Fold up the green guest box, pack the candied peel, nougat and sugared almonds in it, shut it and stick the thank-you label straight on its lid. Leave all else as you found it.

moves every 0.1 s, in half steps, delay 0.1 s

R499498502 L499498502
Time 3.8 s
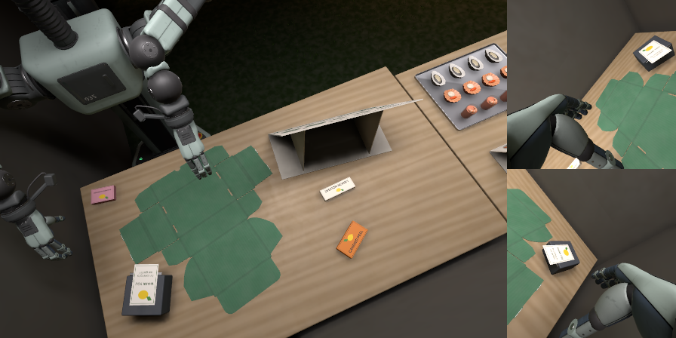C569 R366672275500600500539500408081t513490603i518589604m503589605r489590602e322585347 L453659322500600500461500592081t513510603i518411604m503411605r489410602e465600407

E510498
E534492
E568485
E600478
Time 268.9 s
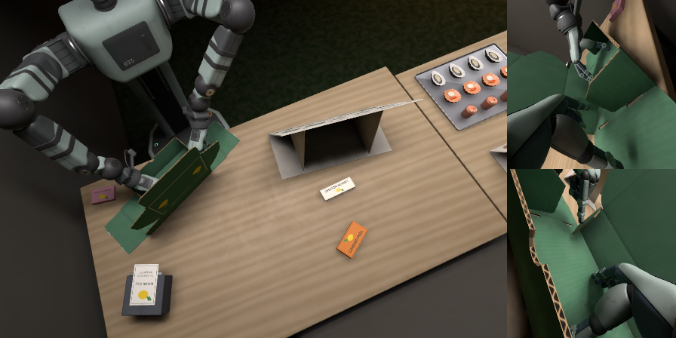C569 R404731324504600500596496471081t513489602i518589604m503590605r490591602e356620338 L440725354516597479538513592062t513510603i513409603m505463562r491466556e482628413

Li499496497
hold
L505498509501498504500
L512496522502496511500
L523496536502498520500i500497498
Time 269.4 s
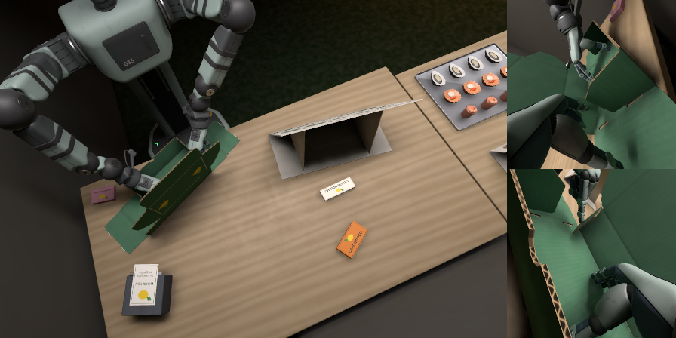C569 R404731324504600500596496471081t513489602i518589604m503590605r490591602e356620338 L440725355515597480537514592062t513510603i512409603m505463562r491466556e483628413

L528496548501500524500i500497498
L533500559496504523500i501500500e569534595
L534502566491508519500i500501501
L533504571485508516500i500502501
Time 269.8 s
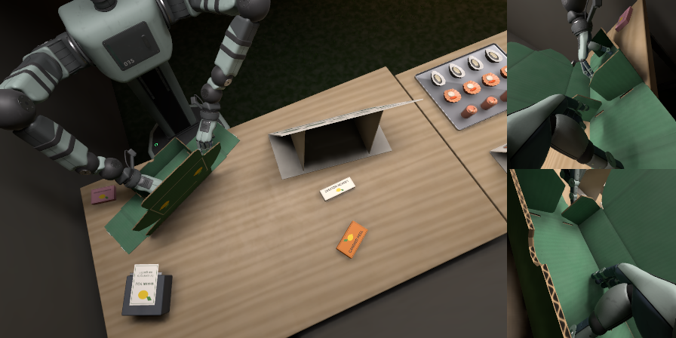C569 R404731324504600500596496471081t513488602i518589604m503590605r490591602e356620338 L445724364500598480535519592061t513510603i513409603m505463562r491466556e495632428

L531504569484508512500
L531506569485508511500
L532504566484508509500
L529506566484508509500
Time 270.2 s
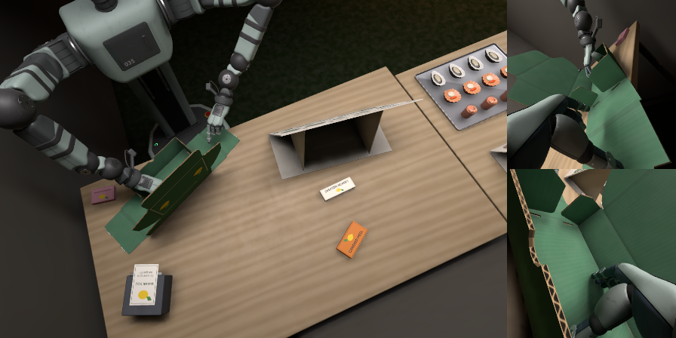C569 R404731324504600500596496471081t512488602i518589604m503590605r490591602e356620338 L452725379489595470538532587061t513510603i513411604m505463562r491466556e504641452

L529508566486508508500
L525506556488506508500
L518504543490504507500
L509504524
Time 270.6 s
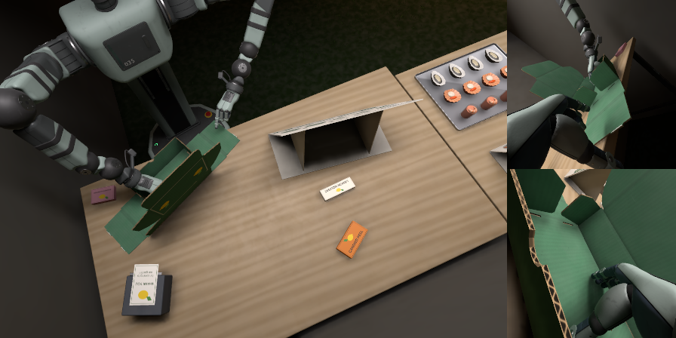C569 R404731324504600500596496471081t512488602i518589604m503590605r490591602e356620338 L457726391482590461539543581060t513510603i513411604m505463562r491466556e504647474

Rm501500500
R497512500t502505501 L499500499
hold
hold
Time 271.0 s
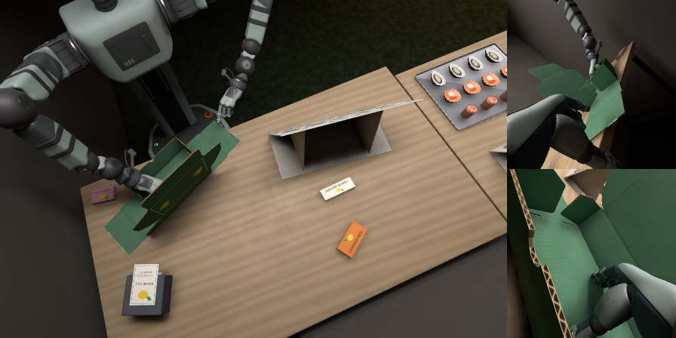C569 R404731324504600500596496471081t513488602i518589604m503590605r490591602e356620338 L459726395479588458539547579060t513510603i513411604m505463562r491466556e503648478

hold
Li501500500m500500502
Li502500500m500498515r500501508
Li504499500m499482534r499498526
Li504498500m498462538r498471544
Lm499454528r499448539
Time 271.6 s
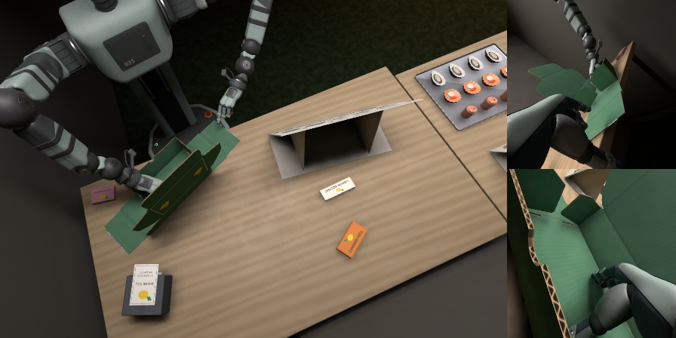C569 R404731324504600500596496471081t513489602i518589604m504590605r490591602e356620338 L459726395479588458539547579059t513510603i514413605m505464571r491467560e503648478

Lm500467512r499451521
Lm500481501r499468504
Rt502505501m500499500 Lm500489499r499486498
Lr500493499
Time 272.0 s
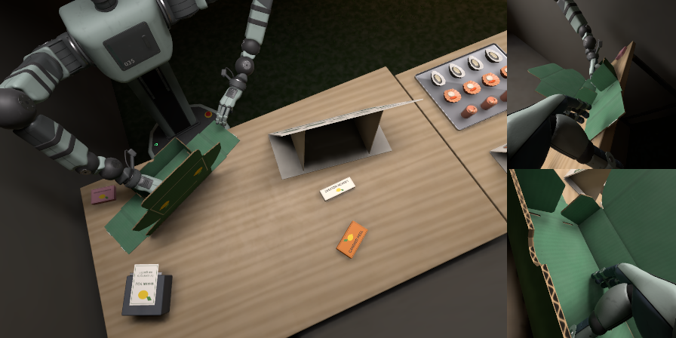C569 R404731324504600500596496471081t513489602i518589604m504590605r490591602e356620338 L459726395479588458539547579081t513510603i517411604m503419606r490420604e503648478

Lm500496500
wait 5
Rm499499501
hold
hold
hold
hold
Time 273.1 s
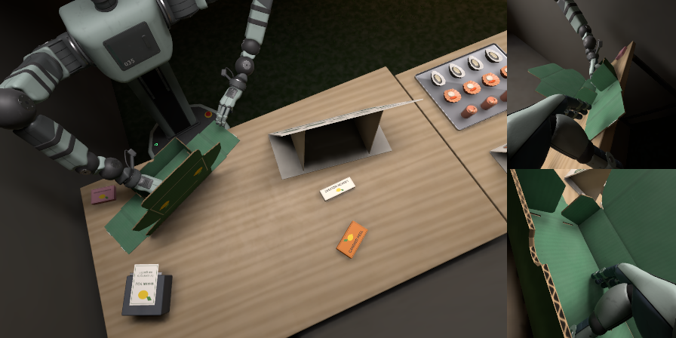C569 R404731324504600500596496471081t513489602i518589604m503590606r490591602e356620338 L459726395479588458539547579081t513511603i517411604m503410605r490410603e503648478

hold
hold
hold
hold
hold
Rt503505501
hold
hold
hold
Rm500499500
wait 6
L499500501499502501500t500498501i500503501m500501500
L498506510494502503500t500491501i500506501m500504500r500504500
L501516521491504505500i500507501m500505500r500505500
L500526533486504508500t500495501i500506500m500506500
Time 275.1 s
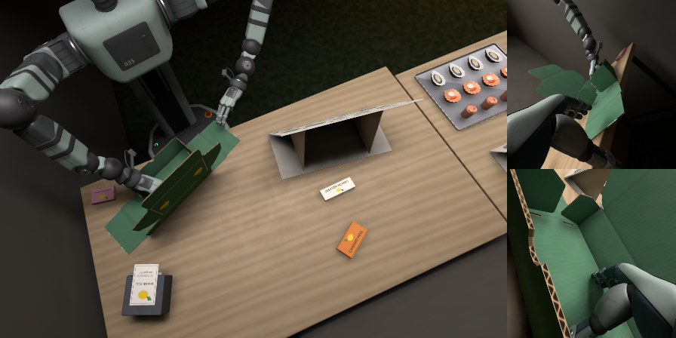C569 R404731324504600500596496471081t513488602i518589604m504590605r490591602e356620338 L459727396478588457540548578081t512509604i517414605m503411605r490411603e503649479

L501534540481506509500m500506500r500504500
L499540537483506508500m500505500r500504500
L496544525487504507500
L493550510491502505500t500499499r500503500
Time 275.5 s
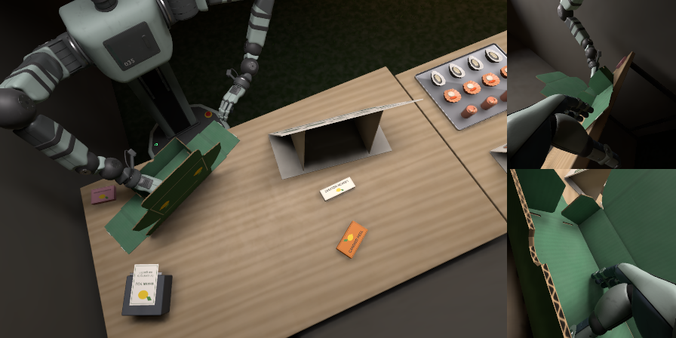C569 R404731324504600500596496471081t513489602i518589604m503590605r490591602e356620338 L459733403471581448539559570071t513503605i517420605m503418605r490417603e503656480

L490550498494500503500t500497501i500503501m500502501
L483538488497500503500t500485501i500510501m500505500
L477520478499500501500t500499499i501500500m499500500
L475506474t500493500i500504500m500502500
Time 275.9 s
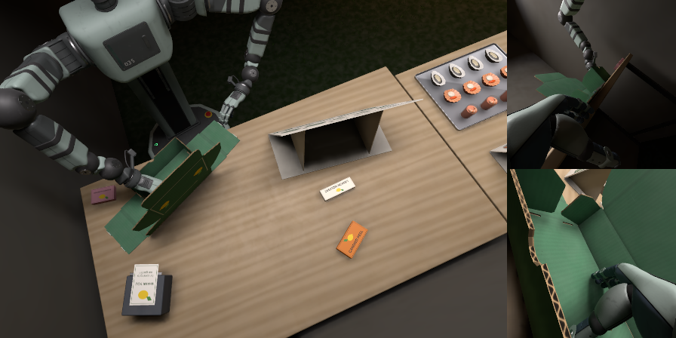C569 R404731324504600500596496471081t513488602i518589604m503590605r490591602e356620338 L458742404469577445538564567068t513502605i517421605m503420605r490420603e504665471

L478498477t500507498i500494499m500497500
Rm500499500 L486496485t500505499
Rm500499500
Rm499500500 Lm500498500
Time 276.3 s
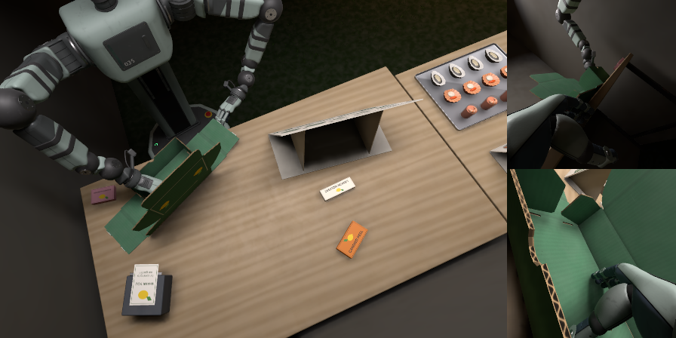C569 R404731324504600500596496471081t513488602i518589604m503590605r490591602e356620338 L453744399468577444538564567065t513499605i517422605m503421605r490420603e504668466

Rm499500500
Rm500499500
Rm500499500
Rm501500500
L496492498m501499499
Rt503505501 L494480497
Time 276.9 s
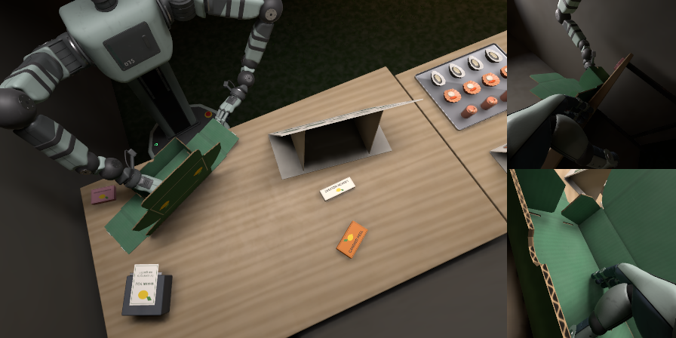C569 R404731324504600500596496471081t513488602i518589604m503590605r490591602e356620338 L453744399468577444538564567069t512501604i517420605m503420605r490420603e504668466

Rm500500501 L492468494
L489460491
L489458491
L492456491500502500500
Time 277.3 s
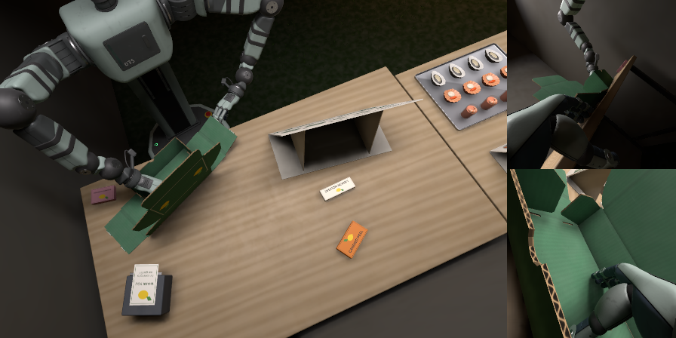C569 R404731324504600500596496471081t513489602i518589604m503590605r490591602e356620338 L452736398468577444538564567069t513501604i517420605m504419605r490420603e504664468

L492456491e499472525
Rt503505501 L489456491500502500500m500500501
Rt503505501 L489458491501502499500
L489460488501504499500
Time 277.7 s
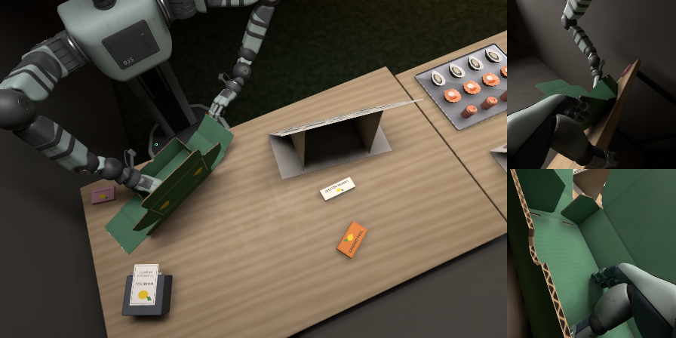C569 R404731324504600500596496471081t513489602i518589604m504590606r490591602e356620337 L450727396467577445539564566069t513501604i517420605m504420605r490420603e504658473

Rm500499500 L489460483501504499500
L487460480m499500500
L487460477501502499500
L487462474503502497500
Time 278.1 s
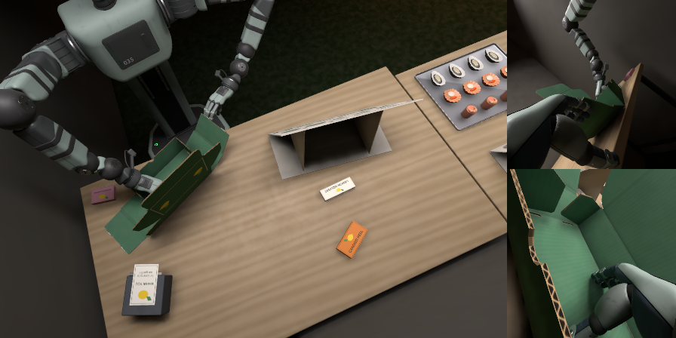C569 R404731324504600500596496471081t513489602i518589604m504590605r490591602e356620337 L448720393467577446540563566068t513501604i517420605m504420606r490420603e504653475

L487464471503502497500
Rm499499500 L486466470501504499500m500499499
L486470467501504499500m500498499
L484472465504504499500
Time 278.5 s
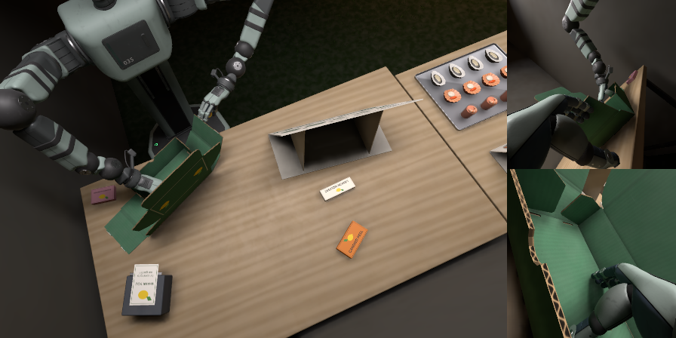C569 R404731324504600500596496471081t513489602i518589604m503590605r490591602e356620337 L445712387467579448543562566068t513501604i517420605m503421605r490420603e505648472

L484474463504504499500
L486474461503502497500m500498500
Rm500499500 L488480467503502497500
L490484477
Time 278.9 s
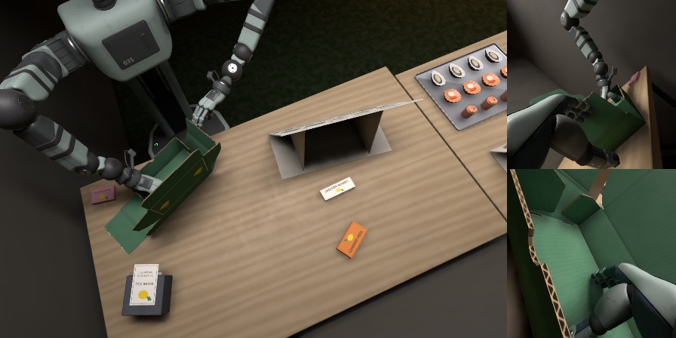C569 R404731324504600500596496471081t513489602i518589604m503590605r490591602e356620337 L443707380467580451545560567069t513501604i517420605m503420605r490420603e505644464

L493490487
hold
hold
hold
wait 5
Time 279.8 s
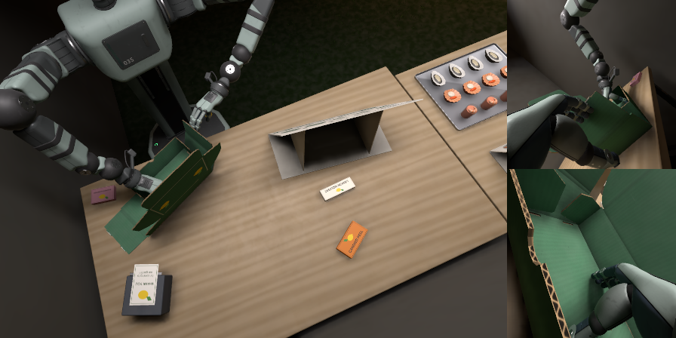C569 R404731323504600500596496471081t513489602i518589604m503590605r490591602e356620337 L441705377467581451546559567069t513501604i517420605m503420605r490420603e505642460

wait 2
Rm500499501
L499498496500502500500m500500501
L495496488
L491494481501502499500
L487490474501504499500
L487488468501504499500
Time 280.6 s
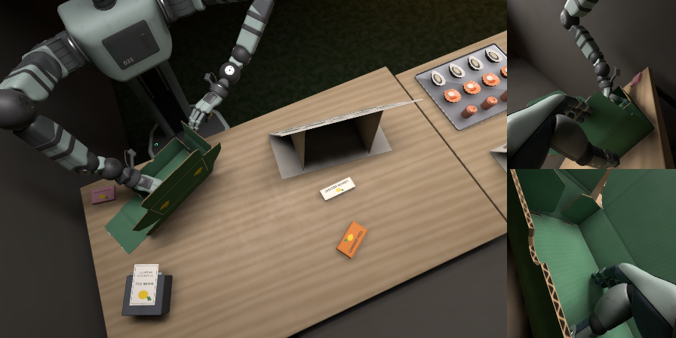C569 R404731324504600500596496471081t513489602i518589604m503590605r490591602e356620337 L441704375466581452546559566069t513501604i517420605m503420606r490420603e505641457

L486488467501504499500m500500499
Rm500499500 L487490468
L487490468501502499500
L487494468503502497500
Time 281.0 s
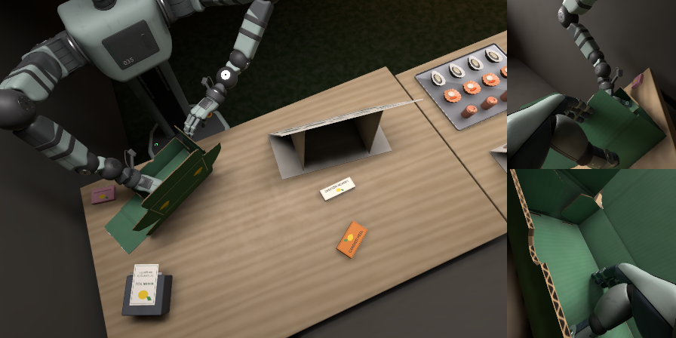C569 R404731323504600500596496471081t513489602i518589604m503590605r490591602e356620337 L438702368466582454549558566068t513501604i517421605m503420605r490420603e503638450

L486496467
L484500465501502499500
L483504467501502499500
L483508470503502497500i501498500
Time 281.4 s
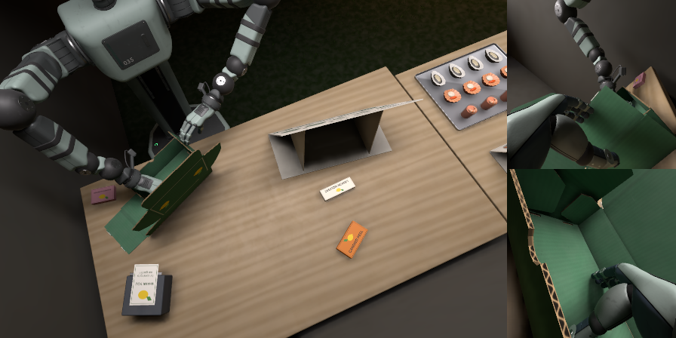C569 R404731323504600500596496471081t513489602i518589604m503590605r490591602e356620337 L435701361466583455551556566068t513501604i517421605m503420605r490420603e501636442

L481510471504502496500
Rt502505501 L483514472504502496500
L483520475504502496500i500498500
L484524477504502496500
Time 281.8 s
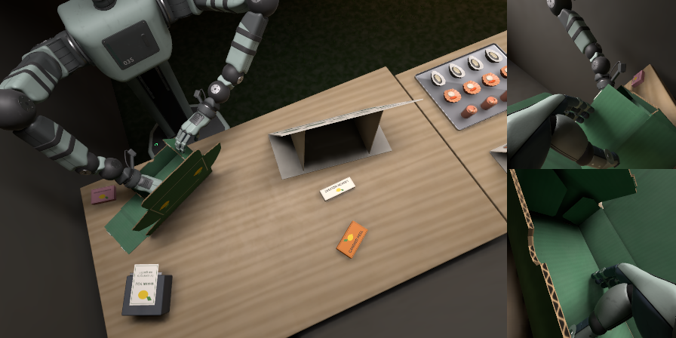C569 R404731323504600500596496471081t513489602i518589604m503590605r490591602e356620337 L432703355467585458553553566068t513501604i519420605m503420605r490420603e498635433

L485528478504502496500i499499500
L488530484504502496500
L489532488504500496500i499501500
L490530493506500497500
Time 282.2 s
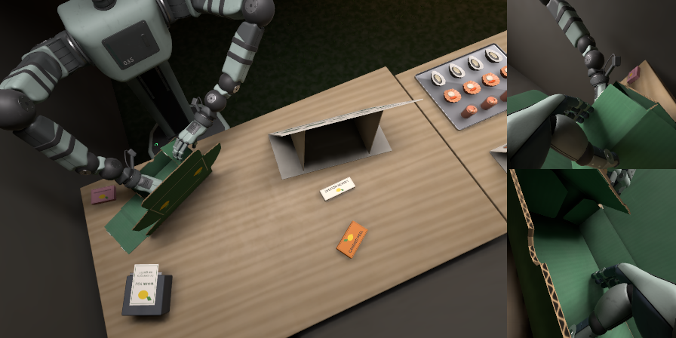C569 R404731323504600500596496471081t513489602i518589604m503590605r490591602e356620337 L429709351469587461556550567069t513501604i518419605m504420605r490420603e495637426

L493524496i500501500m500501501
L496516496503500497500m500501501
L497510497
hold
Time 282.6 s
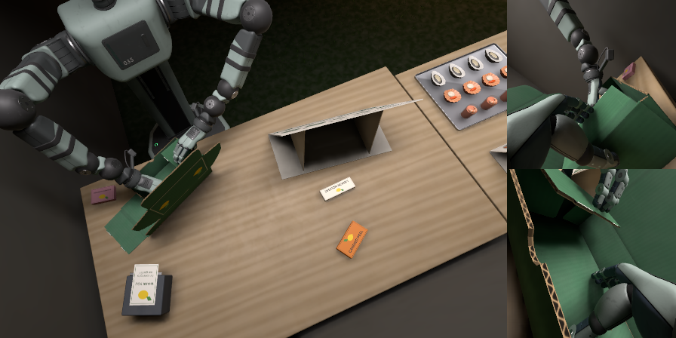C569 R404731324504600500596496471081t513489602i518589604m503590605r490591602e356620337 L428714350470588464556547568069t513501604i517420605m503420605r490420603e494640423

hold
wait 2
Lt500499501
hold
hold
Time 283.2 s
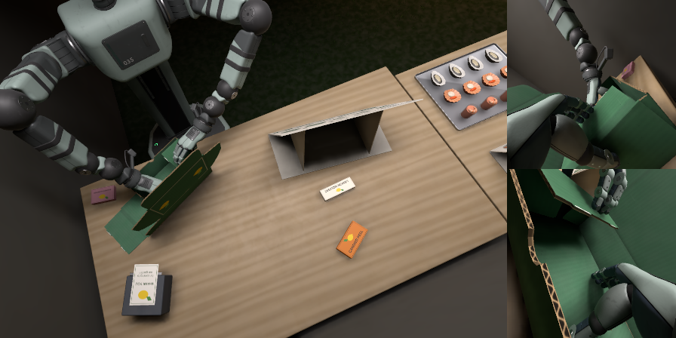C569 R404731324504600500596496471081t513489602i518589604m503590605r490591602e356620337 L428714350470588464556547568069t512502604i518420605m503420605r490420603e493640422

hold
Lt500495501i500503501m500501500r500502500
Lt500493501i500505501m500502500r500505500
hold
hold
Li500503500
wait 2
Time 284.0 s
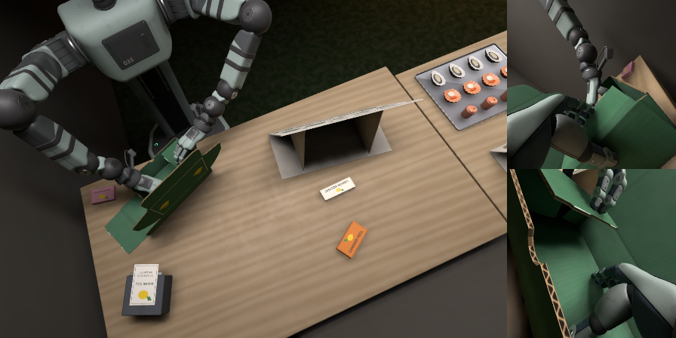C569 R404731324504600500596496471081t513489602i518589604m503590605r490591602e356620337 L428714350470589464556547568067t512501605i518423606m503420605r490425603e493640422

hold
hold
hold
hold
hold
Rt501506501
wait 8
L500504500506500495500
L500506500512502489500
Rm501498500 L500508500515502489500r499501500
L499508501516500488500
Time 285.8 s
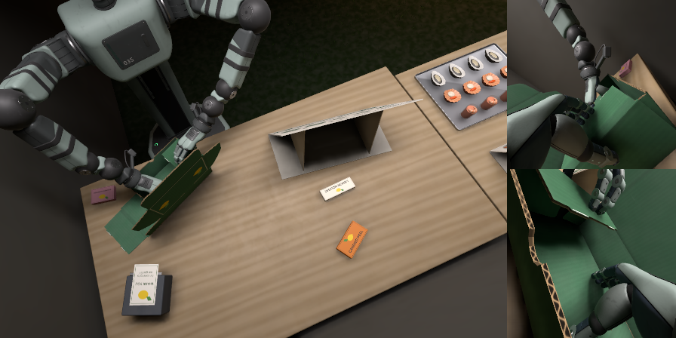C569 R404731324504600500596496471081t513489602i518589604m503590605r490591602e356620337 L428715350474591468558542570065t513499605i518423606m503421605r490425603e492637421

L497510500515500486500m500502500
L499510499515502486500t500497500
L499512499516502488500e479482481
Rm500499501 L497510500516502488500i500502500r500501500
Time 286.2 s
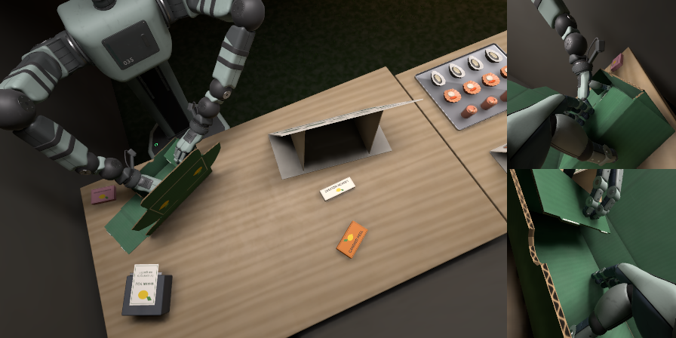C569 R404731324504600500596496471081t513489602i518589604m504589605r490591602e356620338 L428716350481595476561531573062t512497606i517423606m503421605r489425603e488631418

Rt501505501 L497508500t500498500i500502500m500502500
L499506501504500496500
Lt500497500i500502500r500501500
Rm499500500 Lm500502500r500502500
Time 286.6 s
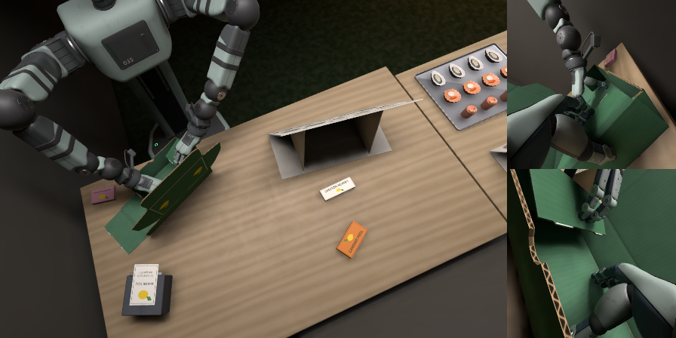C569 R404731324504600500596496471081t513489602i518589604m504589605r490591602e356620337 L428717350486598484564521574059t513495606i517425606m503423605r489426603e485629415

hold
Li500503500m500503500
L499502501501500499500
L501504501504500496500
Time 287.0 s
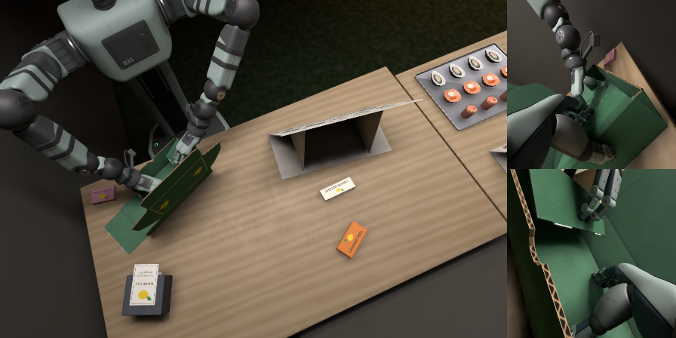C569 R404731324504600500596496471081t513489602i518589604m504589605r490591602e356620337 L428717350487598484564520574058t512494606i517425605m503423605r489428603e485629415

L501508501510500493500t500497499r500501500
L503508503512500492500
Rm499501500 L504508504510500490500
L504510504510500490500i500503500m500502500r500501500
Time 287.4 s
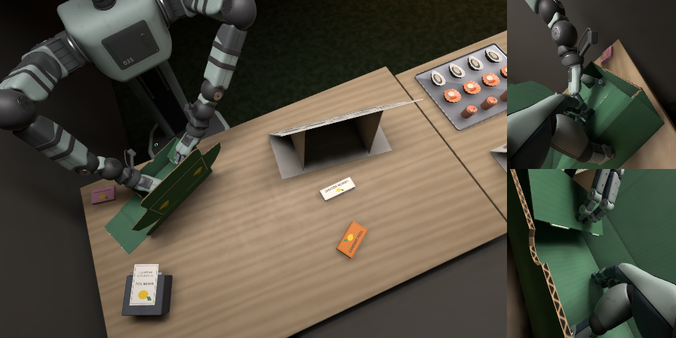C569 R404731324504600500596496471081t513489602i518589604m504589605r490591602e356620337 L428718350491599489564514575055t512493605i517426605m503424605r489428603e483627414

L504512504512500492500
L505512506
L504512507504500496500
hold
